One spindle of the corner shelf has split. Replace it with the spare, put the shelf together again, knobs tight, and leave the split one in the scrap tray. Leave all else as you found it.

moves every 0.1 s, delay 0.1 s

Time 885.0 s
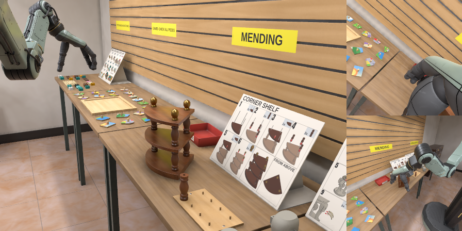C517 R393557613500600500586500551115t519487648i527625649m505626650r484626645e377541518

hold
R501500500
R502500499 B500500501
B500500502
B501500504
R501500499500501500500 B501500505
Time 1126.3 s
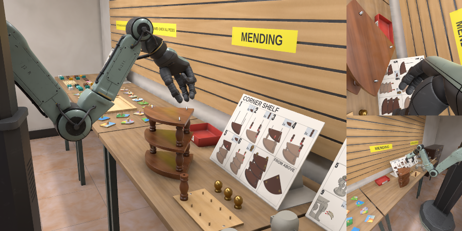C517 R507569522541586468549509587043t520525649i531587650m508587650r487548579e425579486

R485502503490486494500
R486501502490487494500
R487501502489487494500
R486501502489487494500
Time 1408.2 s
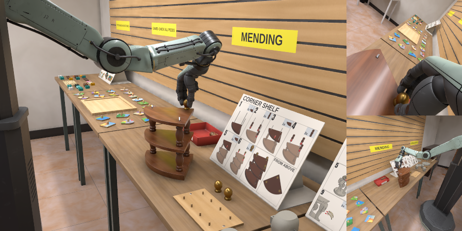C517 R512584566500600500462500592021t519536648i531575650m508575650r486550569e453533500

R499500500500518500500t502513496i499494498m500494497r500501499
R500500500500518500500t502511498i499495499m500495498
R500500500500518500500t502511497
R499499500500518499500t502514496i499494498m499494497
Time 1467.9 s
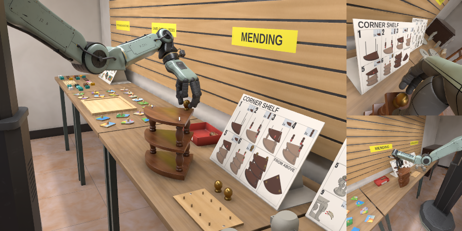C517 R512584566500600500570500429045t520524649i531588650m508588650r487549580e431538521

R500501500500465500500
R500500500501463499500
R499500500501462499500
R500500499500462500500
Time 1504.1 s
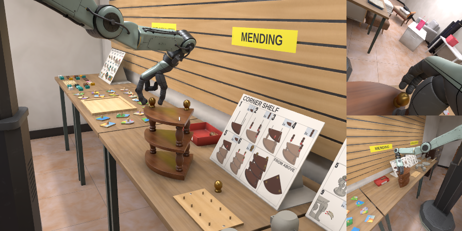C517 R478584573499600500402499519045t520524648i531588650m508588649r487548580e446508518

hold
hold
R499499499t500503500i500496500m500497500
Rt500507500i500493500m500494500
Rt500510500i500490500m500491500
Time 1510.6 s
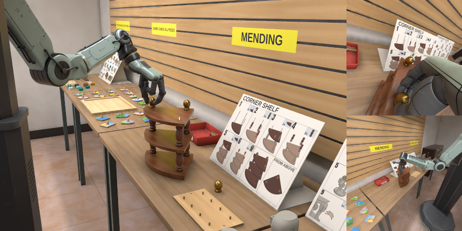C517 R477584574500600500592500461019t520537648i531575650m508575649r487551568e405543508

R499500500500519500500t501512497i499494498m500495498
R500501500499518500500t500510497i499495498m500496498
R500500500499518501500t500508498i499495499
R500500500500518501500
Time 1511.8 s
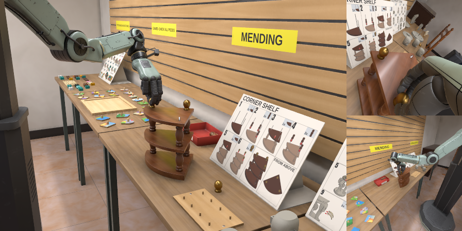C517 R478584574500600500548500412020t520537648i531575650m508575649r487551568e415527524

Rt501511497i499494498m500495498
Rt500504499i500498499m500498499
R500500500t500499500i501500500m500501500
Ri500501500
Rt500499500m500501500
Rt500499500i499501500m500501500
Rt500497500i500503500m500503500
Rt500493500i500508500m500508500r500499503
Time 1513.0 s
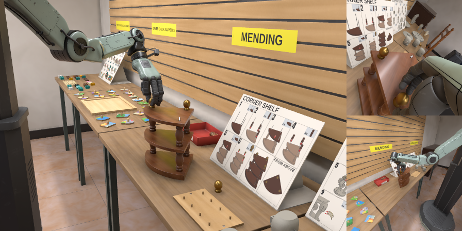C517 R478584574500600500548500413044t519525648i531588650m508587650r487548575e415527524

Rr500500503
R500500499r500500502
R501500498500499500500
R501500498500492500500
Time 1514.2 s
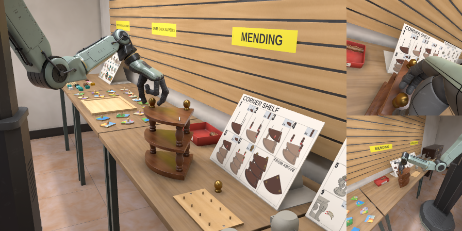C517 R478584573500600500599500483046t519524648i531589650m508588650r487548580e404545504

R500500500500464500500
R500500500501465500500
R500500500501466500500
R500500499501466500500
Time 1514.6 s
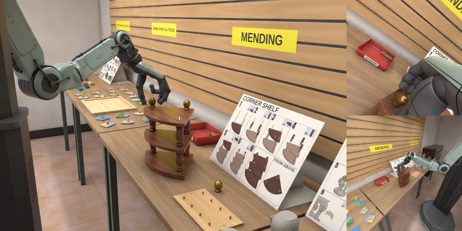C517 R477584573500600499593500537046t519524648i531589650m508588650r487548580e402550493

R500500500501467501500
R500501500501468501500
R500500500501468501500
R501500500501468501500
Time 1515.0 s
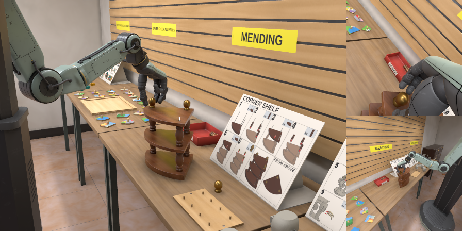C517 R477585573500600499563500578046t519524648i531589650m508588650r487548580e404551488

R501500500501468501500
R500500500501467501500
R500500500500465501500
R500500501500463501500
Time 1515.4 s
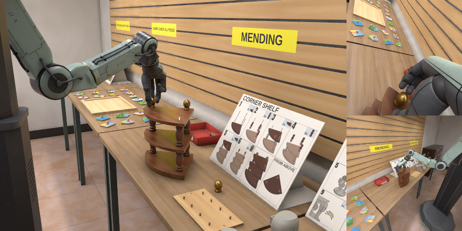C517 R477585573501600500517500599046t519524648i531589650m508588650r487548580e411549489

R501499500500463501500
R501499500500463501500
R500499500500463501500
R500499500500463501500
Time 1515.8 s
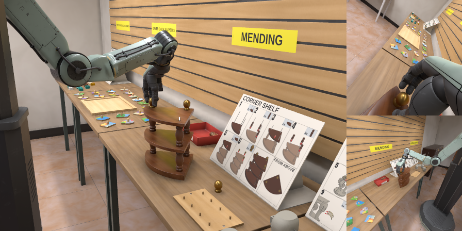C517 R478585573501600500460500592046t519524648i531589650m508588650r487548580e424541495

R500499500499464501500
R500499500499465501500
R499499500499468501500
R499499500499471501500
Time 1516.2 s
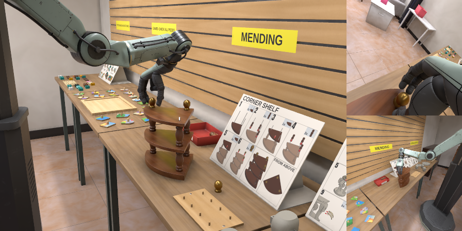C517 R478585573500600500418500557046t519524648i531589650m508588650r487548580e437527505

R500499500500474500500
R500499500500478500500
R500499500499483500500
R500499500499491500500
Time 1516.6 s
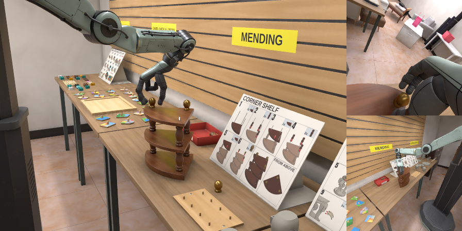C517 R478585573500600500403500523046t519524648i531589650m508588650r487548580e444512515

hold
hold
Ri499499500
Rt500504500i499496500m500496500
Rt500507500i500492500m500493500
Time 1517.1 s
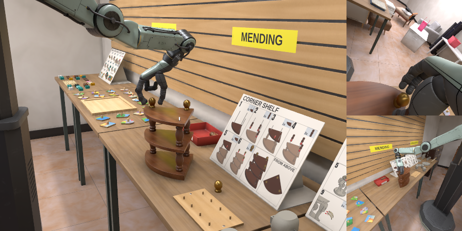C517 R478584573500600500402500518045t519524648i531588650m508588650r487548580e446507518

Rt500510500i500490500m500490500
Rt500510500i500493500m500494500
Rt500507499i499496499m500496499r500500499
Rt502523492i499488496m500488495r500500497
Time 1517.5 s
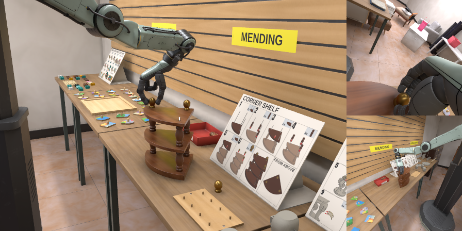C517 R478585573500600499402500519025t520534649i531578650m508579650r487548580e446508518

Rt505539483i498480493m499480491r500500496
R499499500t506547476i497477491m499478489
Rt506544478m499479490r500500497
Rt506543479i496479492m499478490r500500497
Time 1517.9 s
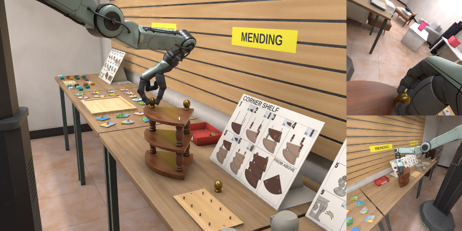C517 R478585573500600499402500519017t520538647i531574648m508575648r487549576e446508518

Rt505539482i497481493m499480492r500500497
Rt504534485i498483494m500483493r500501497
Rt503528489i498487496m501487495r500501497
R499499501500503500500t502521493i498490497m501490496r500501497
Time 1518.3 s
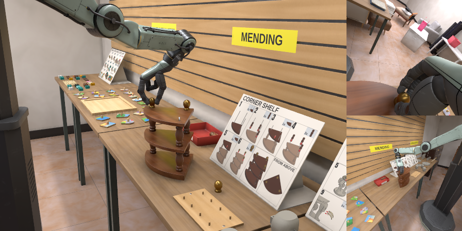C517 R478585573500600499402500519018t520538647i531574649m507575649r487549572e446508518

R499499500500507500500t500516495i498493498m500492497r500501497
R499499500501512500500t500513497i499494499m500494498
R499500500501516500500t500511497i499496499m500495498r500501498
R499500500500518500500t500513497r500502499
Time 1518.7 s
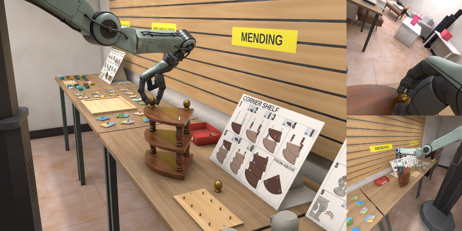C517 R478584573500600500405500532019t520536648i531574649m508575649r487550568e444513515

R499500501500518500500
R499500501500518500500t501515496i499495499m500493498
R499500500500518500500i499495498
R499500500500519500500
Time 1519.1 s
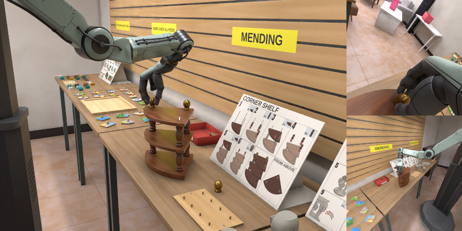C517 R478584573500600499418500557020t520536648i531574649m508576649r487552567e439524508

R499500501500519500500t501513496m500494497
R500500501501518500500i499496499
R500500500501518500500t501515496i499495499
R500500500500518499500t502517494i498494498m500492497
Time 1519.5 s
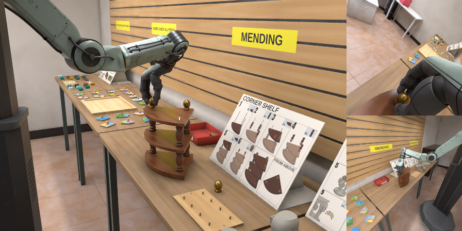C517 R477584573499600500438499578020t520536648i531574649m508576649r487552567e433532502

R500500501500518499500t502519494i498492498m500491497
R500500501500518500500
R500500500500518500500t501521493i499492497m499491496
R499500500500519500500t501520493
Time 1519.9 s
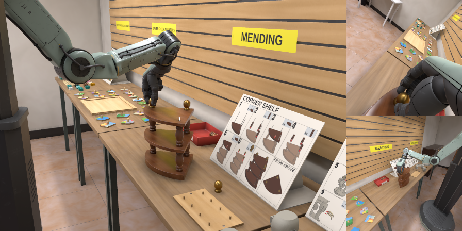C517 R477584573499600500462500593019t520537648i531574649m508576649r487552567e427539497

R499500500500519500500t501519494
R500499500500518499500t502520494
R500499500500518499500t503523492i498491497m500489496
R500499500500518500500i498490497
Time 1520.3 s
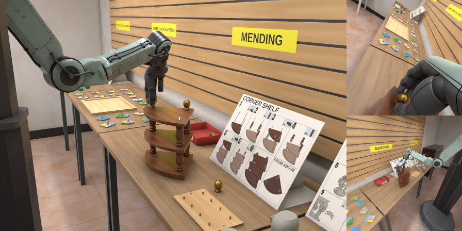C517 R477585573500600500490500600019t520537648i531574649m507576649r487552567e420544492

R500499500500518500500t502524492i498489497m500488495
R500499500500518499500
R500500500500518499500t502523493i498490497m500488496
R500500500500518500500t502521493i498491497m500489496
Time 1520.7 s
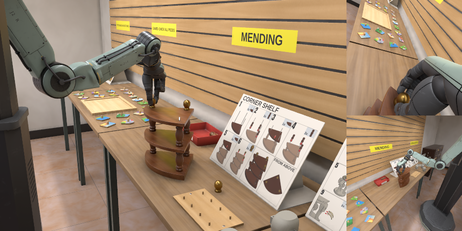C517 R477584573500600500519500598019t520537648i531574649m508576649r487552567e413548489

R500500500500518500500t502519494i498492497m500490496
R500500500500518500500t501516495i498493498m500491497
R500500500500519500500t501515496i499494498m500492497
R500500500500519499500t501514496
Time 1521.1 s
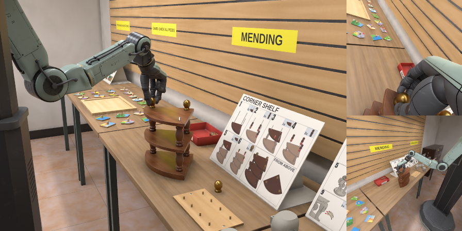C517 R477584573499600501546500589019t520537648i531574649m508576649r487552567e408550487

R500500500499518499500t501514496m499493497
R500501500499518500500t501513496
R500501500500518500500t501514496
R500500500500518500500t501515495m500492497
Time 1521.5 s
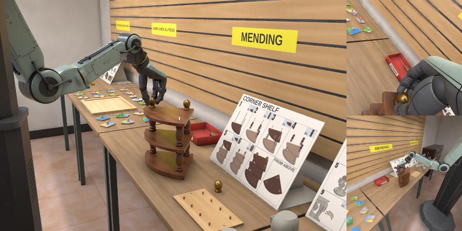C517 R477585573500600500569500572019t520537648i531574649m508576649r487552567e404551487

R500500499500518500500t501518495i498493498m500491497
R500501500500518500500t502519494i498492497m500490496
R500501500499518500500
R500500500499518500500
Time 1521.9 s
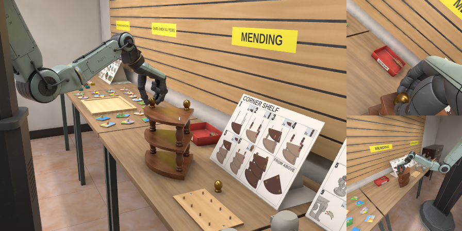C517 R477585573500600501587500550019t520537648i531574649m508576649r487552567e402551489

R500500500499519500500t501520494i498491498
R500500500500519500500t501521493i498490497m500489495
R500500500500518500500m500489496
R500501500499518500500t501520494i498491497
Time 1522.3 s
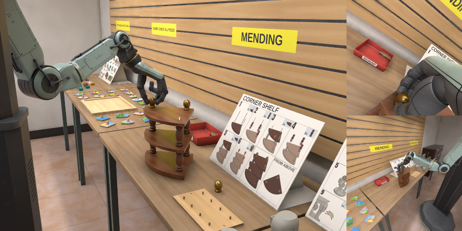C517 R477585574500600501597500523019t520537648i531574649m508575649r487552567e401550493

R500501500499518500500t501519494m500490496
R499501500500518500500
R499500500500518500500t501518495i499492498
R500500500499518500500
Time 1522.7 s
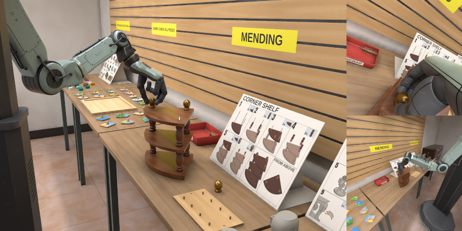C517 R477585574501600501600499494019t520537648i530574649m508576649r487552567e402548499

R500500500499518500500t501517495m499491497
R499500500500518501500t501516495i498493498
R499500500500518501500t501514496i498494498m500492497
R500500500500518500500t501513496
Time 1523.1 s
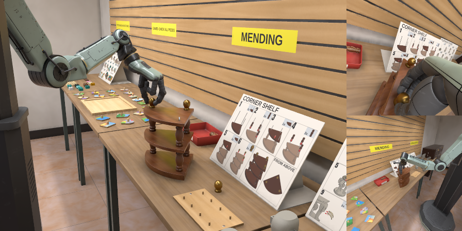C517 R477584574500600501594500466019t520537648i531574650m508576649r487552567e404544505

R500500500499518500500i499494498
R499501500499518501500
R499500500500519500500t501514496
R500500500500519500500t501516496i498493498m499491497
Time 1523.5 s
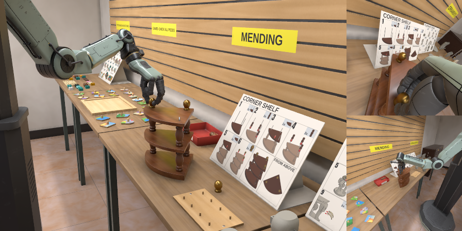C517 R477585574500600500581500441019t520537648i531574649m508576649r487552567e408539513

R500500500500518501500t501517495
R500500499500518501500
R500500499500518500500t501516496
R500500500500515500500t501515496i499493498
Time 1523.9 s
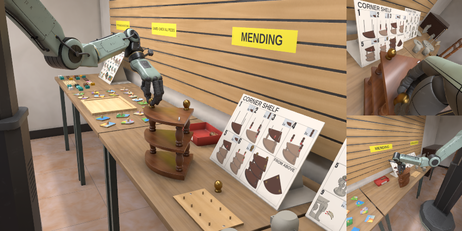C517 R478585574501600500561500421019t520537648i530574649m508575649r487552567e412532520

R499500500500511501500
R499500500500507501500t501513496i499494498m500492497
Rt501512496m500493497
Rt501511497i499495499
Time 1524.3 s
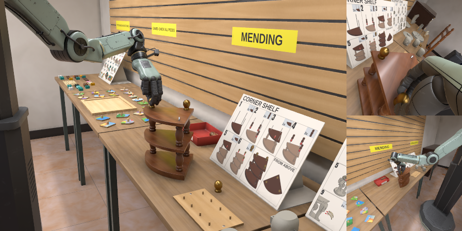C517 R478584574500600500548500412019t520537648i531574649m508576650r487552567e415527524

Rt501512497
Rt501514496i499494498m500492497
Rt500506499i499497499m500497499
Rt499500500i500500499m500501500
Rt500499500i500501500
Ri500501500m500501500
Rt500499500i500501500m500501500
Rt500498500i500501500m500502500
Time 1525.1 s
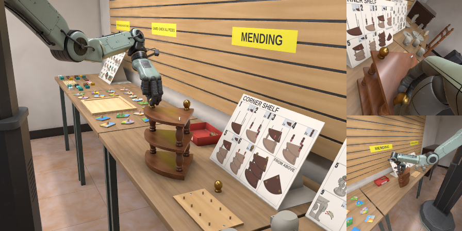C517 R478585574500600500548500412024t520535648i531577650m508577650r487552567e415527524

Rt500494500i500506500m500506500r500499502
Rt499491500i499511500m500509500r500498506
Rt499492500i499511500m500508500r500499506
Ri500506500m500505500r500499507
Rr500499506
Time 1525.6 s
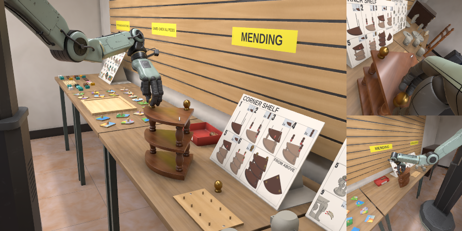C517 R477585574500600500548500413041t520527649i530587650m508586650r487550573e415527524

Rt500499500r500498505
R501500499t500499500
R501500498
R501500498500494500500r500500501
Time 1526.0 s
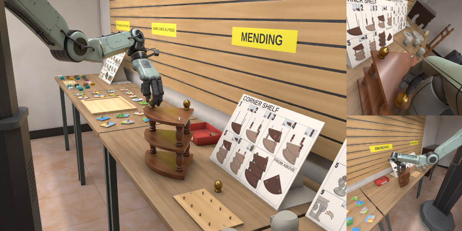C517 R478585574500600500548500413045t519525648i531589650m508588650r487549579e415527524

R500500499500486500500
R499500500500477499500
R500500500500469499500
R499500499500464500500
